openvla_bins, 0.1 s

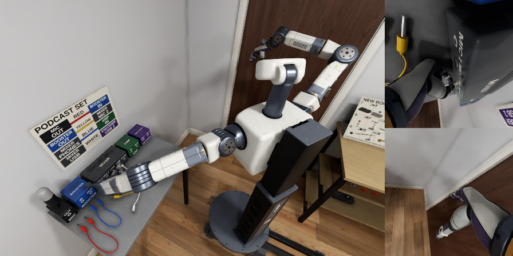R 427 -428 1186, 0 74 68, -45 -60 66, 96, tips 15 -12 123, 21 106 124, 4 106 125, -13 107 122, -28 104 102. L -427 232 1070, -2 -66 75, -7 -74 -66, 0, tips 15 -37 123, 18 -56 125, 6 -46 63, -10 -43 56, -22 -42 51. Base. Camera 939, 0 -74 -68

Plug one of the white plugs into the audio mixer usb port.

128 128 128 128 128 128 255 128 128 128 128 128 128 128 128 128 128 128 128 128 128 128 129 129 123 128 128 128 3 128 128 128 128 128 128 128 128 128 128 128 128 128 128 128 128 128 128
